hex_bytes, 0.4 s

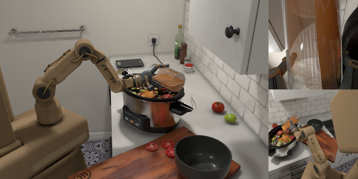R 135 439 1060, 97 -10 23, 8 99 8, 72, tips 0 -43 122, 10 45 123, -10 42 123. Camera 724, -1 43 90, 100 3 0

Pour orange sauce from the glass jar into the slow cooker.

8E67BE84E6E185DB1E753800800800800800800800800800
